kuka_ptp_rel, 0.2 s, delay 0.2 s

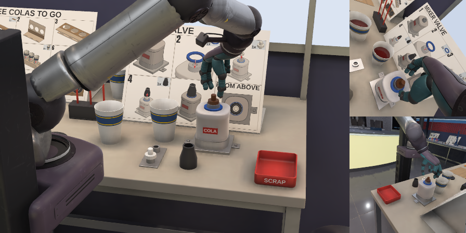R joints 64 55 54 79 -7 51 -72, 580 -197 165, 0 0 -100, 69 73 0, 48, tips 15 15 124, 23 78 125, 6 78 125, -10 40 66, -21 39 59. Torso joints 702. Base. Camera -789 -616 724, 85 33 -41, 36 -93 0

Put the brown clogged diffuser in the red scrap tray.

PTP_REL {A1 -0.20, A2 0.57, A3 -0.29, A4 0.09, A5 -0.16, A6 -0.60, A7 -0.23}
GRIP(35.6)
SET_thumb({thumb_x 0.0, thumb_y 2.4, thumb_z 0.0})
SET_index({index_x 0.0, index_y -2.6, index_z 0.0})
SET_middle({middle_x 0.0, middle_y -2.3, middle_z 0.2})
